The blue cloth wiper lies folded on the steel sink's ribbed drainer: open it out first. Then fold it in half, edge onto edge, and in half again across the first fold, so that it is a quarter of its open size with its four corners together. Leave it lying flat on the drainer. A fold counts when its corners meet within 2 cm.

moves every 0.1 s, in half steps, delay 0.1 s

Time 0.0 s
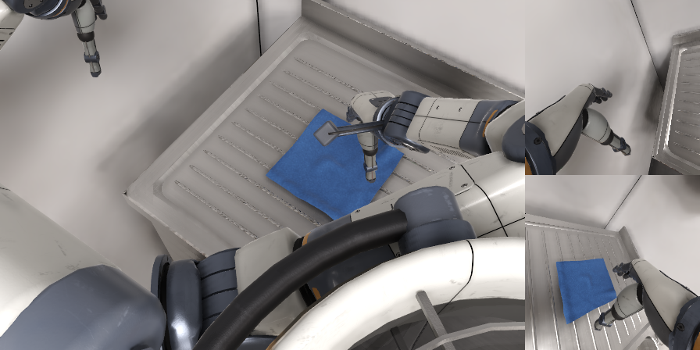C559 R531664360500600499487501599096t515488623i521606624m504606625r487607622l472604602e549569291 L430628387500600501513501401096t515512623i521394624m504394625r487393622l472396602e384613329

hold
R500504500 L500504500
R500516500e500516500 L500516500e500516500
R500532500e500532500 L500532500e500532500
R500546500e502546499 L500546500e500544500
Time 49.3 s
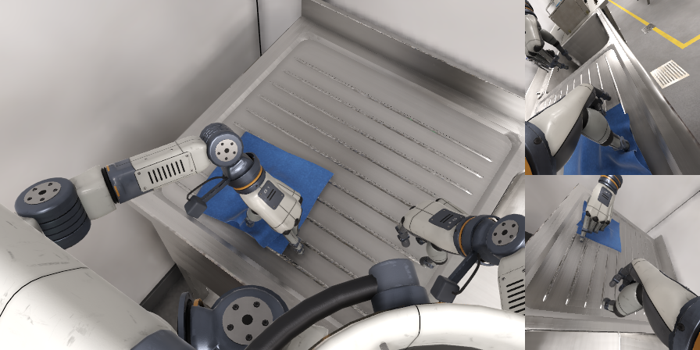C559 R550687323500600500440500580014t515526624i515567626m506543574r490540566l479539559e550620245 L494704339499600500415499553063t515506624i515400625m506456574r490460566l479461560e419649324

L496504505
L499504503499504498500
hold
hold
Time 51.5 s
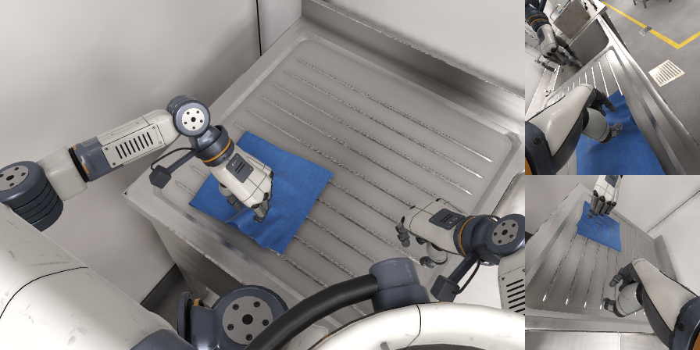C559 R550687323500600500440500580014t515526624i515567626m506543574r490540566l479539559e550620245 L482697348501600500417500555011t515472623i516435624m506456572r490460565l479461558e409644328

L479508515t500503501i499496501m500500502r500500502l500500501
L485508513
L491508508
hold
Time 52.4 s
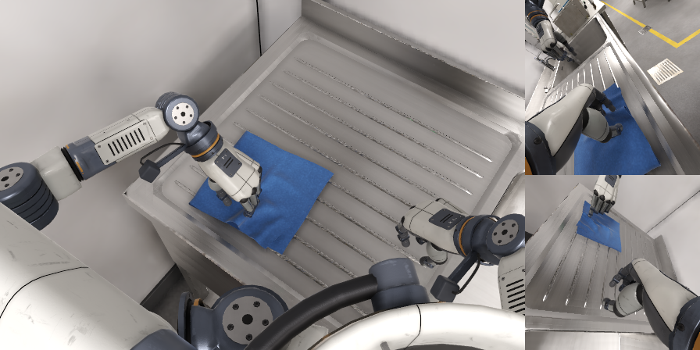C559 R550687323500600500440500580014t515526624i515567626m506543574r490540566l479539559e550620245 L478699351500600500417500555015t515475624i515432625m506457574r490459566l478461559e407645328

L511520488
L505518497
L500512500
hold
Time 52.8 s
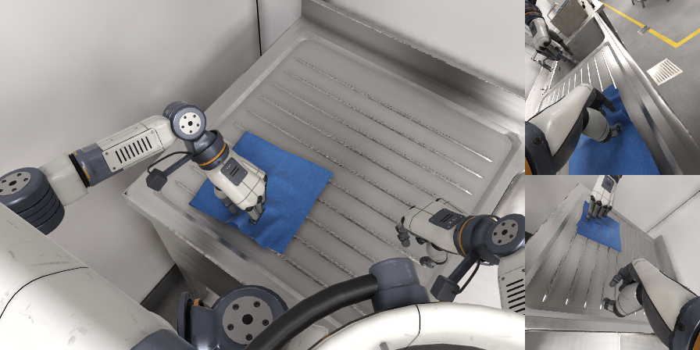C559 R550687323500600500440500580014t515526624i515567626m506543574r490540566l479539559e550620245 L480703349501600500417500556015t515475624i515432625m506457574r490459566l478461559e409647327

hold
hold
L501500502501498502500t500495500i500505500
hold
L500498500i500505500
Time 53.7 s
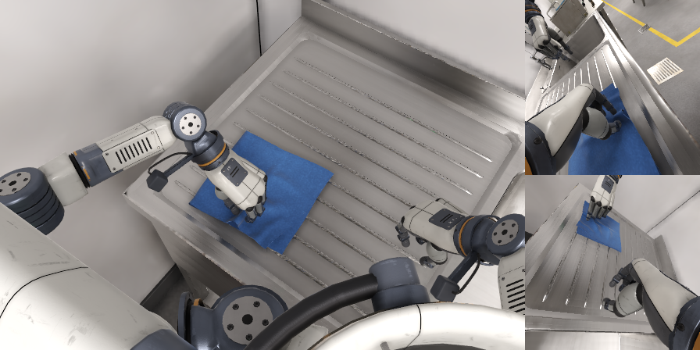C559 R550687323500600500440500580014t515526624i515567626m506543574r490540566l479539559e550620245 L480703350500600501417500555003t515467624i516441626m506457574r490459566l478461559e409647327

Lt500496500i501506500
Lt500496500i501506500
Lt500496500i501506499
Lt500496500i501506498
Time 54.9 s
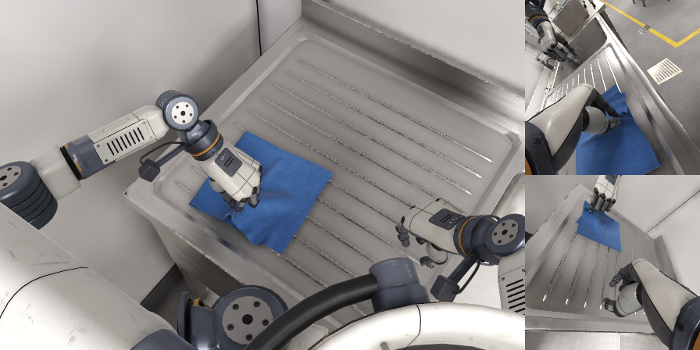C559 R550687323500600500440500580014t515526624i515567626m506543574r490540566l479539559e550620245 L478697351500600500417499555000t514462625i517449625m506456572r490459564l479461557e407645328

Lt501487497i501509497m500500497r500500497l500500498
Lm500500497l500500498
R485500506t500501500i500499500 L498500501t501486497m500500497r500500497l500500498
R452502519500502500500 L493496505i502510497m500500497r500500497l500499498
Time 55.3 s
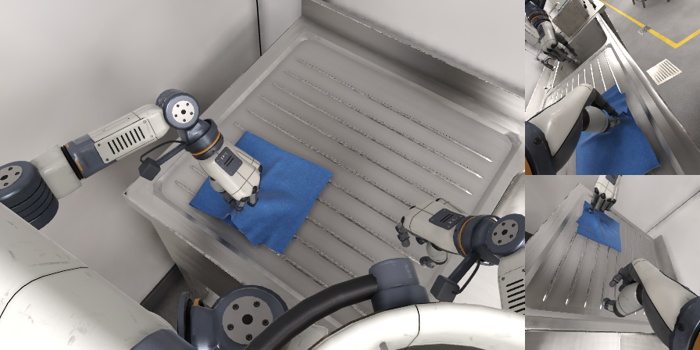C559 R550687323500600500440500580014t515526624i515567626m506543574r490540566l479539559e550620245 L478697351499600500417500555000t514461626i516448626m506456569r490460561l479461555e407645328

R427504528500504500500 L490492507m500500497
R418504532500506500500 L488490508r500499498l500499498
R418502532 L487488506m500499498e485486503
R417502531503504501500 L487488506l500499499e489486505
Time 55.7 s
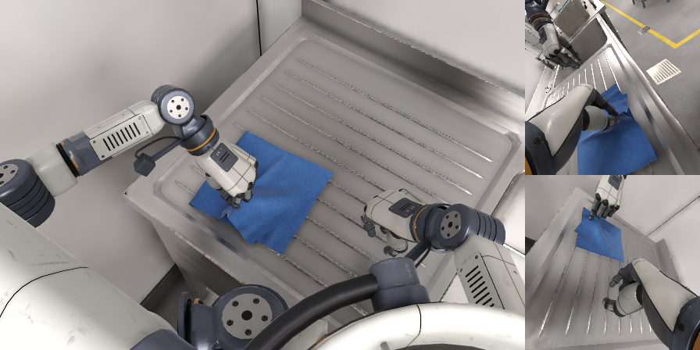C559 R533687329501600499442501582013t515527624i515566626m506543574r490540566l479539559e552616250 L475695353499600500417500555000t515459626i517446626m506456565r490459558l478459553e405643329

R417506528503506501500 L488490508r499499499e491484504
R415508525501506502500 L488490508e491484504
R415508522 L488490508e492490503
R412510517499504503500 L490490507499500498500e491494501
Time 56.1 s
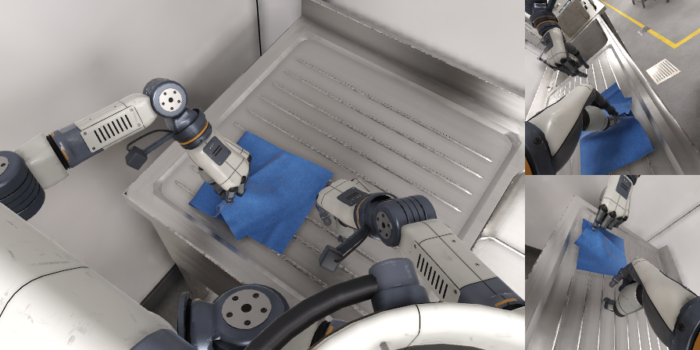C559 R517689334501600499445501584012t515527624i515566626m506543574r490540566l479539559e554613258 L473693354499600500417499555000t515459626i517446626m506455564r490458558l478459552e404640330

R417516514498506501500 L490490507
R418524511500506500500 L488490508
R436528510503506501500 L490492507
R466532507 L493494505
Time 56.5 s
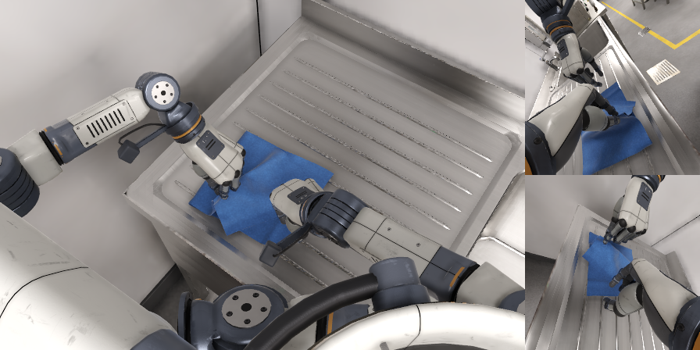C559 R499693337501600499448501585012t515527624i515566626m506543574r490540566l479539559e557619272 L471691356500600500417500555000t515459626i517446626m506455564r490458558l478459552e402639330

R491530501500502500500 L497496502
L498498501
R500504500
hold
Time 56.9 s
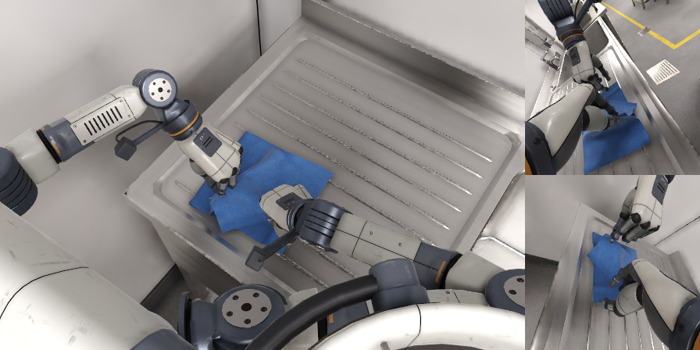C559 R497698337501600499449501586012t515527624i515566626m506543574r490540566l479539559e558622278 L470690356500600500417500555000t515459626i517446626m506455564r490458558l478459552e402639330

hold
R493518505
R487532506500502500500
R489524505
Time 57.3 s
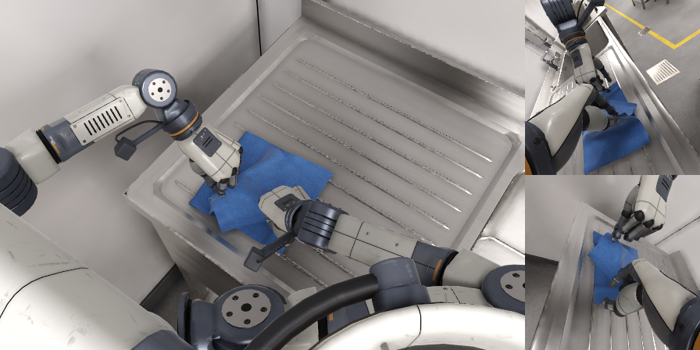C559 R496700338501600499449501586012t515527624i515566626m506543574r490540566l479539559e558623280 L470690356500600500417500555000t515459626i517446626m506455564r490458558l478459552e402639330

hold
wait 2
R500500500t500499500i500501500
R500504500
R500508500
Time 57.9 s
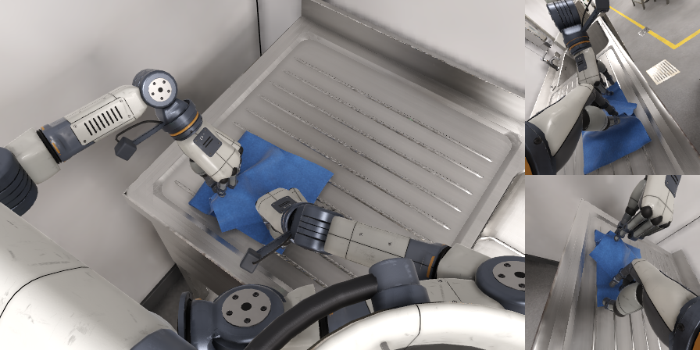C559 R495702338501600499450501587013t515527624i515567626m506543574r490540566l479539559e557625283 L470690356500600500417500555000t515459626i517446626m506455564r490458558l478459552e402639330

R500510500
R499510498
R499512498499498503500
R502500499498500501500
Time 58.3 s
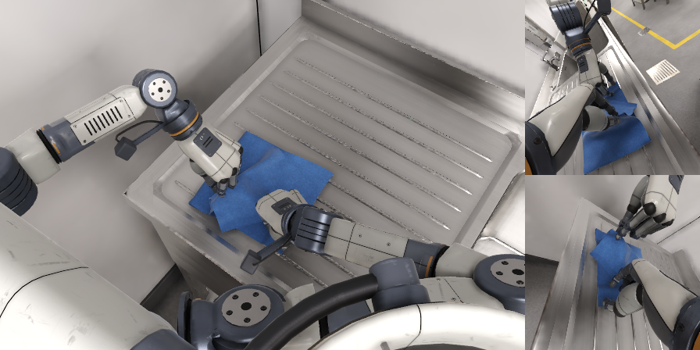C559 R495704338501600500450500586014t514526624i515567626m506543574r490540566l479539559e557625283 L470690356500600500417500555000t515459626i517446626m506455564r490458558l478459552e402639330

Rt501500500
R501500502
hold
hold
Ri499501499
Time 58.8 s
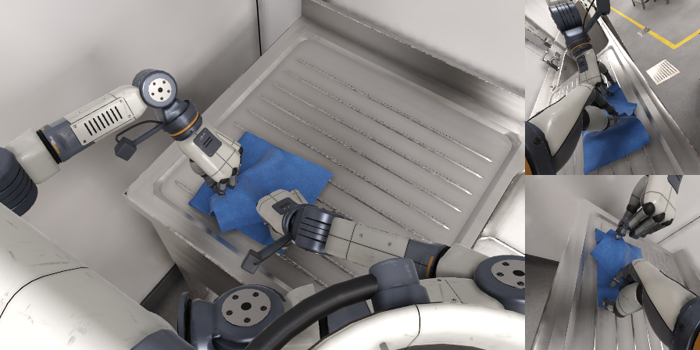C559 R495704338500600499450501587014t515526624i516567626m506543574r490540566l479539559e557625283 L470690356500600500417500555000t515459626i517446626m506455564r490458558l478459552e402639330

Rt500505500i500494500
R500502500i500495500
R500504500
Rt500504500i500494500
Rt500504500i500494500
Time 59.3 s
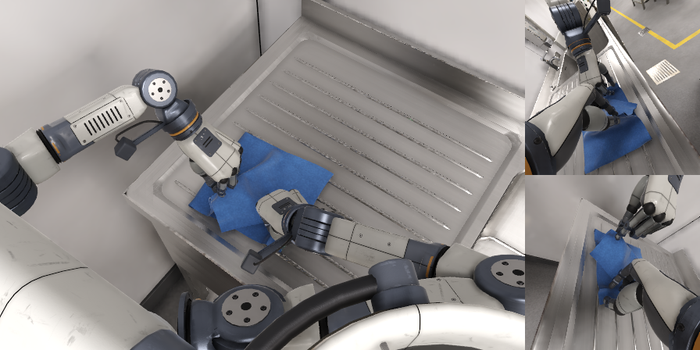C559 R495704338500600499450501587007t515531624i515563626m506543574r490540566l479539559e557625283 L470690356500600500417500555000t515459626i517446626m506455564r490458558l478459552e402639330

Rt500504500i501494500
R502506499t500504500i501493500
R502504499t500504500i501494500
Rt500504500i501493499
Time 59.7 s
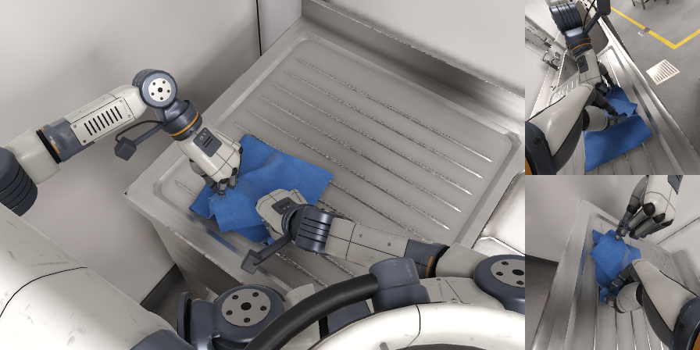C559 R495704338500600500450500587000t515536624i516555626m506543574r490540566l479539559e557625283 L470690356500600500417500555000t515459626i517446626m506455564r490458558l478459552e402639330

Rt500504500i501492498
Rt500504500
Rt500505500
Rt501503499i501496499
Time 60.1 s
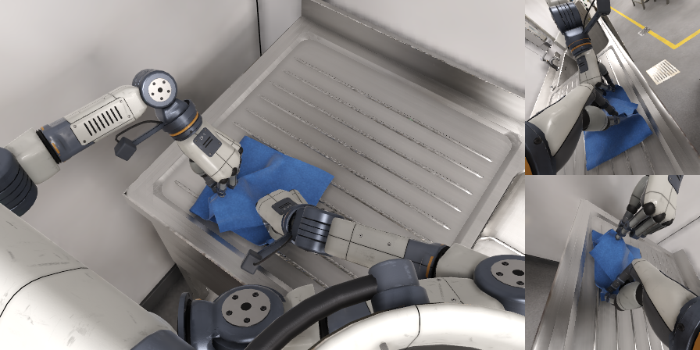C559 R495704338500600499450501587000t515538625i516552626m506543574r490540566l479539559e557625283 L470690356500600500417500555000t515459626i517446626m506455564r490458558l478459552e402639330

Rt501508497i502491497m500500498r500500498l500500499
R500502500t501512496i502486495m500500497r500500497l500500497
Rt501514495i502485494m500500497l501500497
R500502500m500500497r500500497
R502504499m500500497r500500497l501501497
Rm500500497
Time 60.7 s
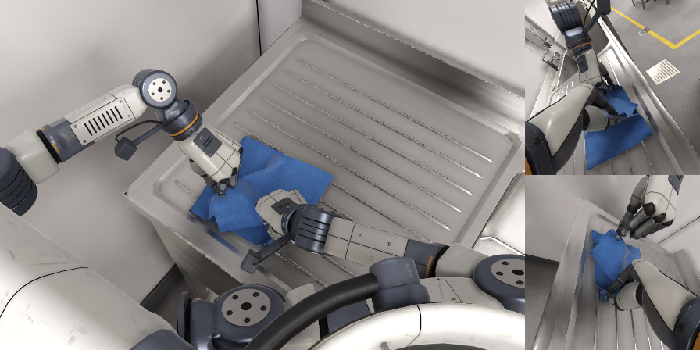C559 R495704338500600499450501587000t515538625i517551626m506543571r490540563l479539557e557625283 L470690356500600500417500555000t515459626i517446626m506455564r490458558l478459552e402639330

Rt501513496m500500497r500500497
Rm500500497r500501497l500500498
Rm500500497l500500498
Rm500500497r500501498l500500498
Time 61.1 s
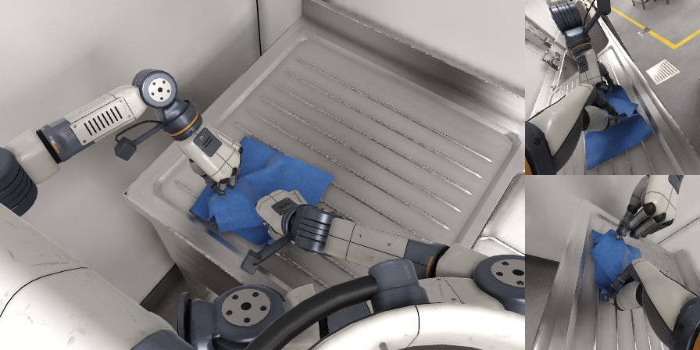C559 R495704338500600499450501587000t515538625i517551626m506543567r490540559l479540553e557625283 L470690356500600500417500555000t515459626i517446626m506455564r490458558l478459552e402639330

R500502500m500500497r500501498l500501498
Rm500501498
Rr500501499
Rm500501499r499501499l500501499
hold
Rr499501499
Rr500501499
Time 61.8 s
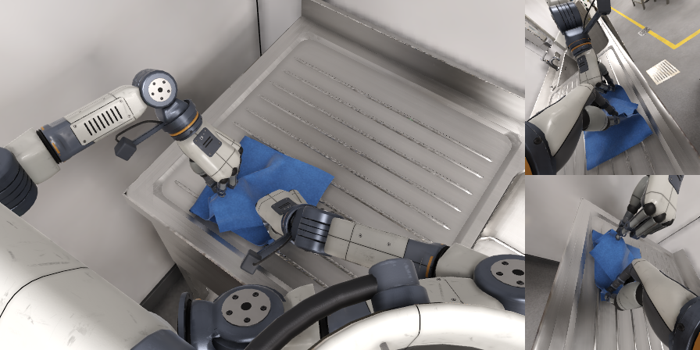C559 R495704338500600499450501587000t515538625i517551626m506545563r490542556l478542550e557625283 L470690356500600500417500555000t515459626i517446626m506455564r490458558l478459552e402639330

hold
R512494496500498500500r500501500 L502500503500498500500
R530480491 L505502511500494500500
R546472485500498500500 L507502514500492500500
R555478484500496500500 L509504516500492500500
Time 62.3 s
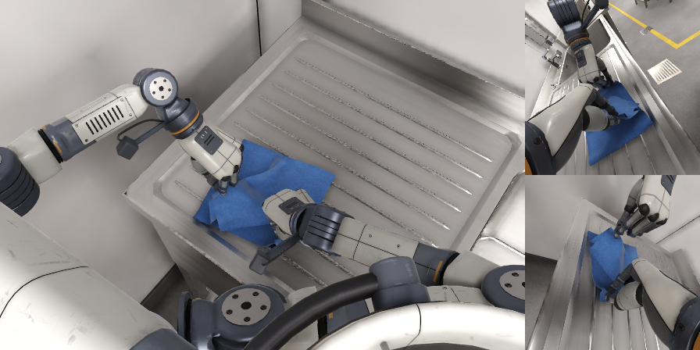C559 R500700336500600499449501586000t515538625i517551626m506545563r490543556l478542550e558621276 L471690358500600499415500552000t515459626i517446626m506455564r490458558l478459552e403639330

R557488487500496500500 L509504516500492500500
R558494489500496500500 L509504516500492500500
R561496490500496500500e491464472 L509502516500492500500
R561498490e491478470 L509502516502492499500
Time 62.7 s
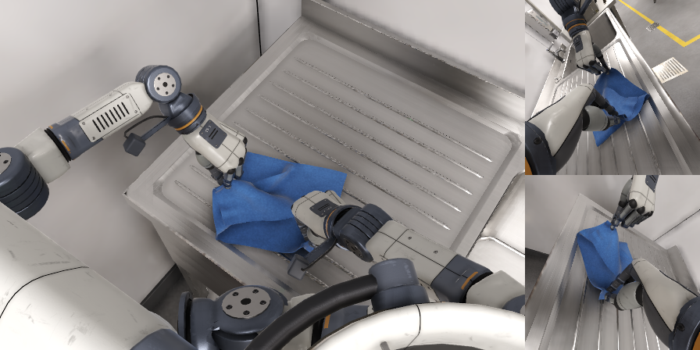C559 R513698334500600499446501584000t515538625i517551626m506545563r490543556l478542550e556612268 L473691361500600499412500547000t515459626i517446626m506455564r490458558l478459552e407639330

R561498490501496497500e494492463 L509502516503492501500
R561498490 L509502516501492502500
R555498489500496500500 L507502514500492500500
R539500490 L505504511
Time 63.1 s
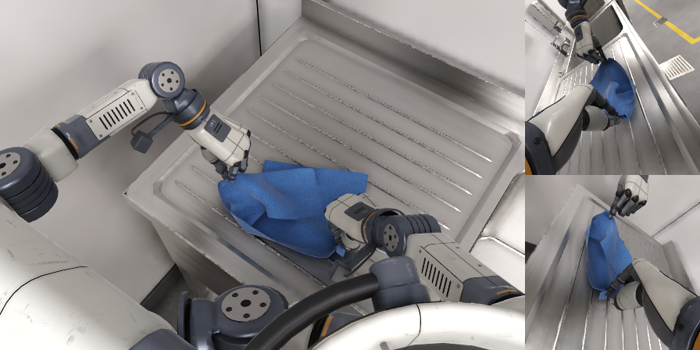C559 R524698332501600499445501583000t515538625i517551626m506545563r490543556l478542550e555611262 L474691364500600500409500542000t515460626i517446626m506455564r490458558l478459552e410638329

R521500495 L503502508500496500500
R509500499499498498500
hold
hold
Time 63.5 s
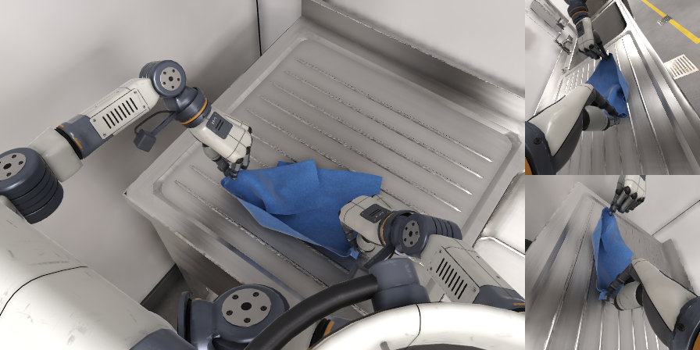C559 R528698331501600499443501582000t515538625i517551626m506545563r490543556l478542550e554613259 L475692366500600500408500540000t515460626i517446626m506455564r490458558l478459552e412638329

hold
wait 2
R494504487 L492488488500506500500
R487510477500498500500 L484478477500512500500
R483510473500496500500 L478476472500514500500
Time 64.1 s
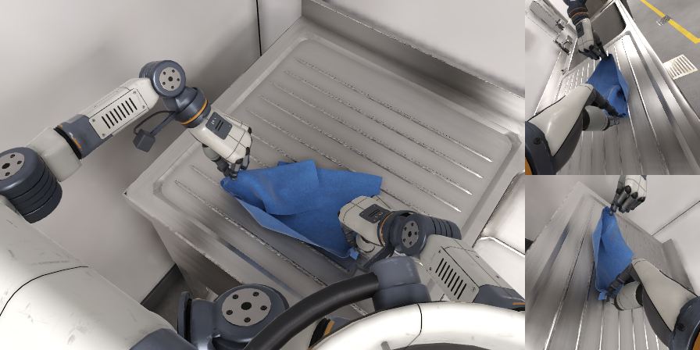C559 R528698329501600499443501582000t515538625i517551626m506545563r490543556l478542550e554612258 L474690364500600500410500543000t515460626i517446626m506455564r490458558l478459552e408637330

R485510471500496500500 L477480470500514500500
R485510471500496500500 L476490468500514500500
R486508473498496501500e494502485 L476500468500512500500
R488506479e495504486 L479504473500510500500
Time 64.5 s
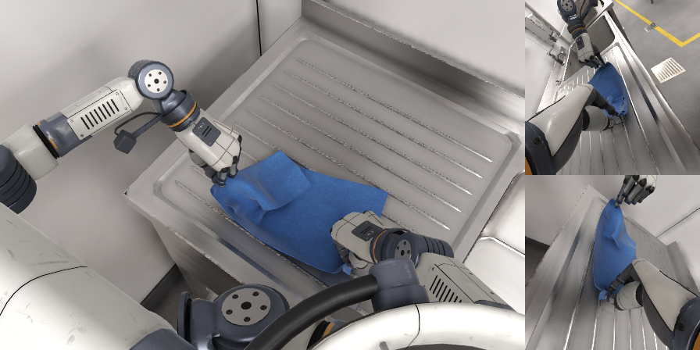C559 R525700324501600499441501581000t515538625i517551626m506545563r490543556l478542550e553611256 L469687358500600501414500551000t515459626i517446626m506455564r490458558l478459552e401637331

R491506487500498500500 L485504481498508501500
R495504493 L492502491
hold
hold
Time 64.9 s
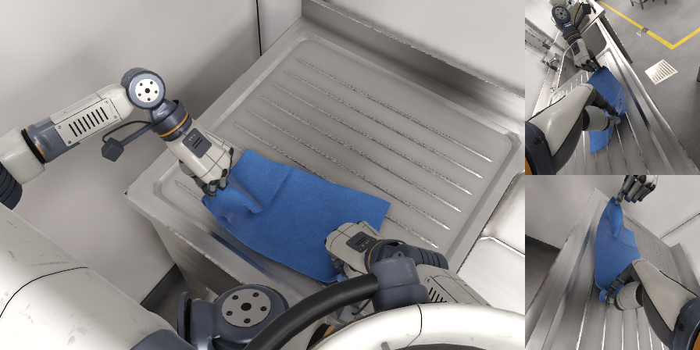C559 R523701321500600499440501580000t515538625i517551626m506545563r490543556l478542550e553611254 L466687354500600500417500556000t515460626i517446626m506455564r490458558l478459552e396639330

hold
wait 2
R499502496500498500500 L490520490
R499504491500494500500 L480540482e468518493
R498504489500494500500 L479552483e473524492
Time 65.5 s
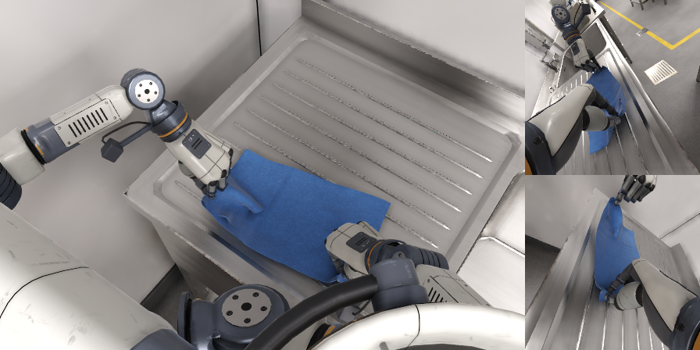C559 R523702320500600499439501579000t515538625i517551626m506545563r490543556l478542550e552611253 L465689353500600500417500556000t515460626i517446626m506455564r490458558l478459552e395639330

R497504492500494500500 L486552487499500498500e484526491
R498504494 L493544493
R499502496500498500500 L496530498
L497514499
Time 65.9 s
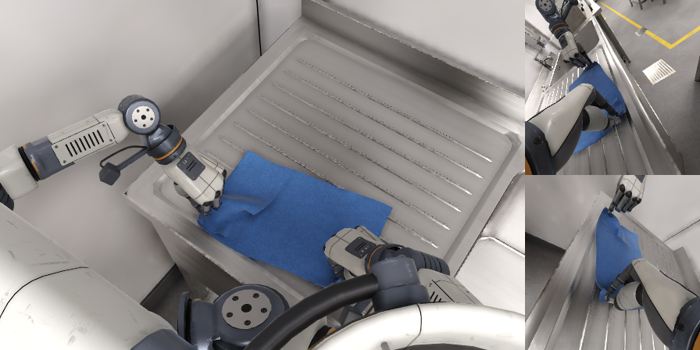C559 R522702319500600499436501577000t515538625i517551626m506545563r490543556l478542550e552612252 L462700350500600500417500556000t515460626i517446626m506455564r490458558l478459552e391645328

R499500498 L500504500
hold
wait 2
Lt501496498i500505498m500501502r500500502l501500501
Lt501508499i499492500m500500506r500501504l501502505
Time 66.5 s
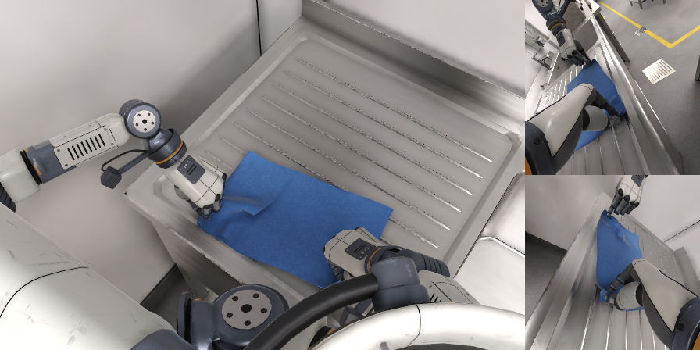C559 R522702318500600499436501577000t515538625i517551626m506545563r490543556l478542550e552612252 L462701350500600500417500556000t515460626i517446626m506455564r490458558l478459552e391646328

Lt501516499i498482500m500500506r501503505l500501503
Lt501518499i499483499m500500506r500501506l500502505
Lt500512499m500500502l500501504
Li500497499m500500502r500499503l501501503
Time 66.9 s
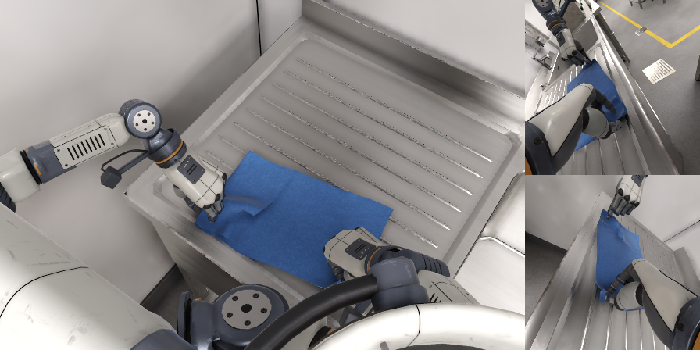C559 R522702318500600499436501577000t515538625i517551626m506545563r490543556l478542550e552612252 L462701350500600500417500556016t515474625i515431626m506456571r490460564l478461557e391646328

Lm500500502
Ll500500501
L500498500
L500496500500498500500m500500501
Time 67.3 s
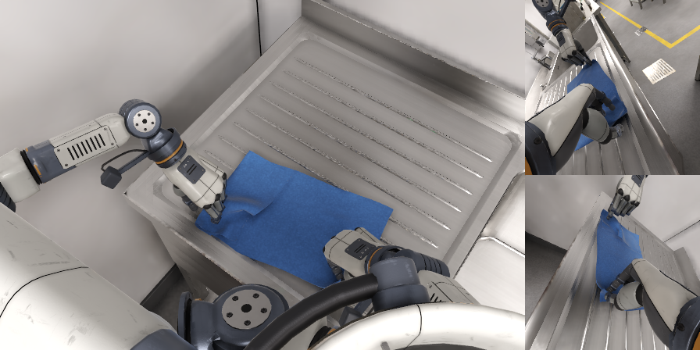C559 R522702318500600499436501577000t515538625i517551626m506545563r490543556l478542550e552612252 L462701350500600500417500556019t515477624i516429625m506456573r490460566l479461559e391646328

L502488499500496500500
L507482495500492500500
L521480488500490500500
L535486481500490500500
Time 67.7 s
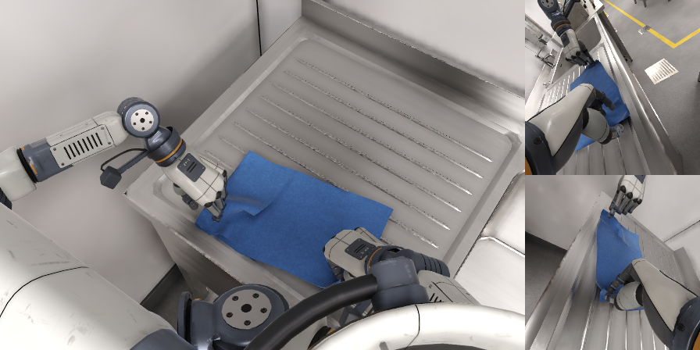C559 R522702318500600499436501577000t515538625i517551626m506545563r490543556l478542550e552612252 L464698349500600500414500551019t515477624i516429625m506456574r490460566l478461560e390644328

L541496474500488500500
L536510478500488500500
L525516483500492500500
L513516491
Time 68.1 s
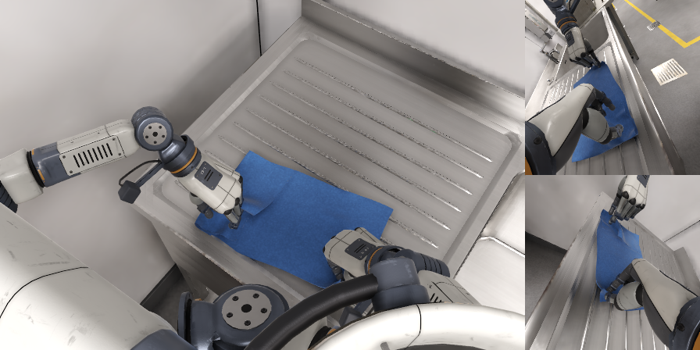C559 R522702318500600499436501577000t515538625i517551626m506545563r490543556l478542550e552612252 L471699345500600500410500544019t515477624i516429625m506456574r490460566l478461560e393645328

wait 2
L500500500
hold
Lt500501500i500499500
L498504501
L498506501
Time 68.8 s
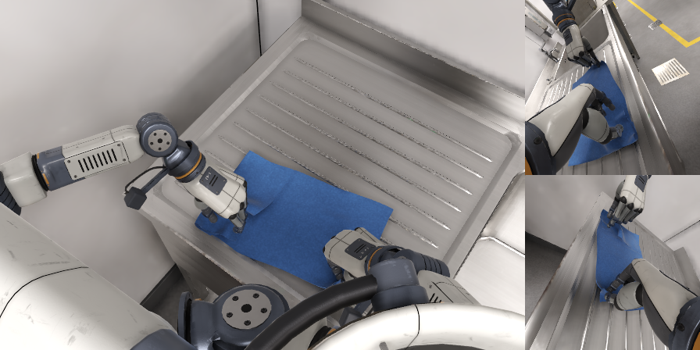C559 R522702318500600499436501577000t515538625i517551626m506545563r490543556l478542550e552612252 L472700344500600500410500544020t515477624i516429625m506456574r490460566l478461560e393646328

L498508501502502499500
L498508501
L498510501
L500512500
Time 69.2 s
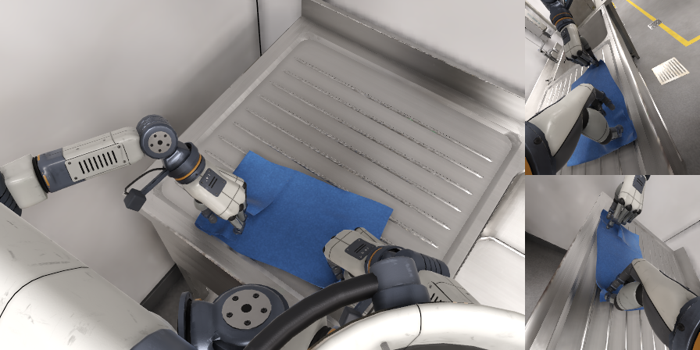C559 R522702318500600499436501577000t515538625i517551626m506545563r490543556l478542550e552612252 L472702345501600501411500545020t515478624i516428625m506456574r490460566l478461560e393647328

L500510500
L500510500
L500500500
Li499499500
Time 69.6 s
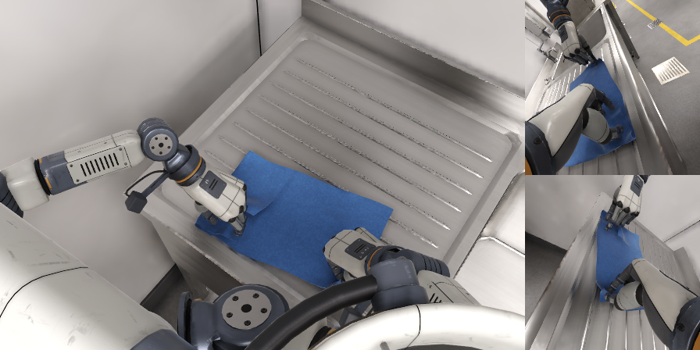C559 R522702318500600499436501577000t515538625i517551626m506545563r490543556l478542550e552612252 L472704345501600501411501545020t515478624i516429625m506456574r490460566l478461560e393648328

Lt500500501
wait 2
Li500500501
Lt500498500
L498502501499500503500t500494499i500505500
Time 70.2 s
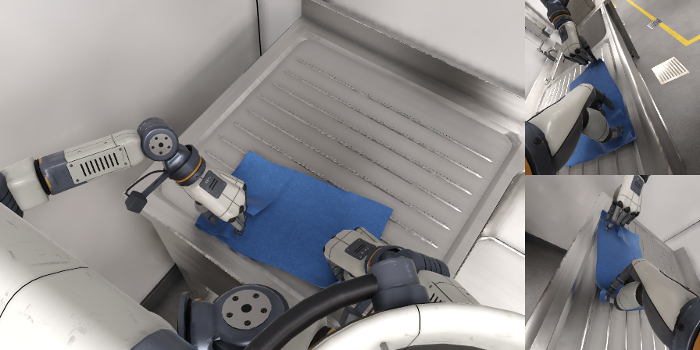C559 R522702318500600499436501577000t515538625i517551626m506545563r490543556l478542550e552612252 L472703345501600501411500545020t515478625i515428626m506456574r490460566l478461560e393648328

R503500498 L495502503501500504500t500494500i500506500
R505502497 L493502505501500504500t500495500i500507500
R504502499 L493502505t499496500i500507500
R504500499 L493504505t500496500i501508500
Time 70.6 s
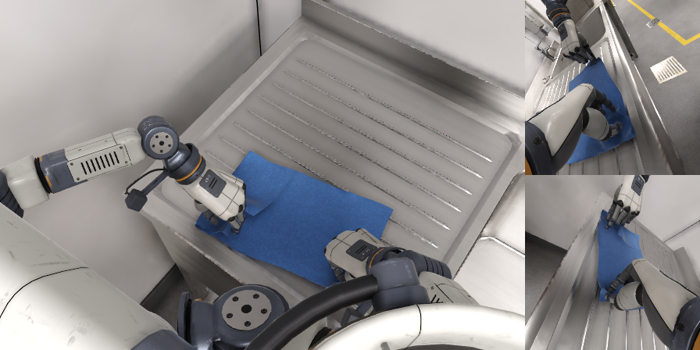C559 R522703318500600499436501577000t515538625i517551626m506545563r490543556l478542550e552613251 L471703345498600501411498545013t515472625i515432626m506456574r490460566l478461560e394647328

R505500497 L493504505t500496500i501509499
R505500497 L492504503t500496500i501509499
R505502497 L491504504t500496500i501509499
R505502497 L492502503t500495500
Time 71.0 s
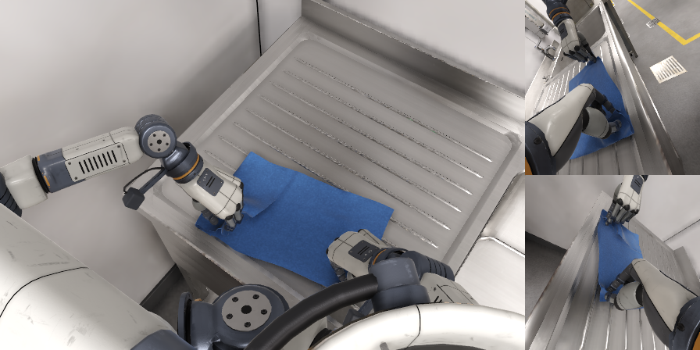C559 R523703317500600499436501577000t515538625i517552626m506545563r490543556l478542550e552613250 L470703346498600501411498545004t515467625i515440626m506456574r490460566l478461560e393647328

R506500498 L492502503t500495500i501506500
R506498498 L493502505t500495500i501506500
R504500499 L493502505t500495500i501506499
R503500498 L492504503t500495500i501508498
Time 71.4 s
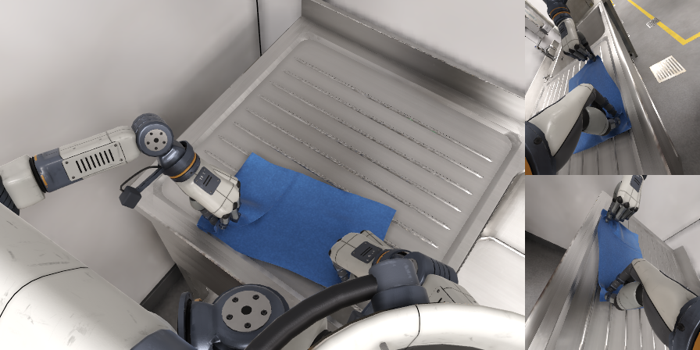C559 R524703317500600499436501577000t515538625i517552626m506545563r490543556l478542550e551613249 L468703346498600501411498545000t515462625i516445627m506456574r490460566l478461560e392647328

R502500499 L494502502t500494500i501507498
Lt500493499i500503499
Lt500492499
L498502501t500493498i501508498l501500499
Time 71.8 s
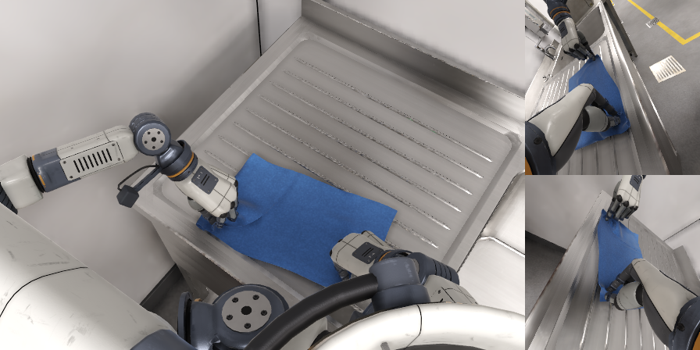C559 R525703317500600499436501577000t515538625i517551626m506545563r490543556l478542550e551614249 L467703347498600501411498545000t515460626i516445627m506456574r490460566l478461560e391647328

Lt501490496i502513496m500500498r500500498l501499498
Lt501485494i503519493m500500497r500500497l501500497
hold
Lm500500497r500500497l501500497
